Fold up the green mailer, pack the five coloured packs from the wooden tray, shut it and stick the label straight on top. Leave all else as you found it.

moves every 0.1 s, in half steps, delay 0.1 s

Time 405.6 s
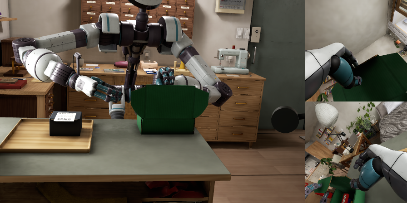C514 R470581597594526521519510402038t521528654i529587654m506587654e342556699 L523578621517536408494593535035t521467653i529412653m507412654e604609746

L501462496515500503500i500505501e505472474
L502448498524498505500i500505500m499505499e506460460
L500442502530498506500i500504500e504454454
L499438513534500507500m500502500e504450450
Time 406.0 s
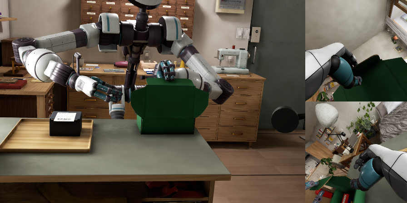C514 R470581596594526521519510402038t521528654i529587654m506587654e342556699 L523569621516549415491587548029t521467653i529418654m506417654e605602739

L497434523534500507500i501500500m500499501e502448451
L493436536532500505500i501499500e496450452
L490442541526500505500e493456457
L492458537519500504500i500499500
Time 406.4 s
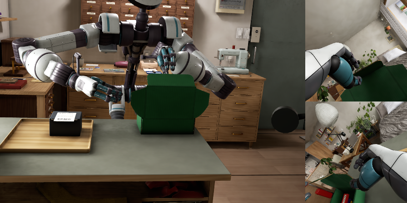C514 R470581596594526521519510402038t521528654i529587654m506587654e342556699 L522557628513567427488574566029t521467653i530418654m506417654e605592730

L495474524513500501500
L498488511506500501500
hold
hold
